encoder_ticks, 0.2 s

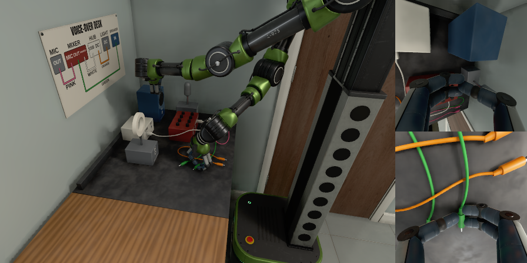R joints -55 26 45 -43 -67 -82, 450 180 2, 3 6 -100, -90 44 0, 5, tips 0 -12 128, 12 10 130, -12 11 130. L joints -14 48 34 69 -74 87, 706 -103 221, 2 -47 -88, -1 -88 47, 0, tips 0 4 128, 12 -3 130, -12 -3 130. Torso joints 728. Base. Camera 329 951 688, 14 -83 -54, -98 -18 2
1426,2345,2565,1558,1285,1118,5,0,-12,128,12,10,130,-12,11,130,1886,2598,2436,2836,1209,3036,0,0,4,128,12,-3,130,-12,-3,130,728,0,0,2048

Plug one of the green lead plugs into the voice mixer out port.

1426,2321,2651,1574,1240,1074,0,0,-7,125,12,7,128,-12,6,128,1885,2597,2438,2836,1209,3036,0,0,1,127,12,-1,129,-12,-1,129,728,0,0,2048
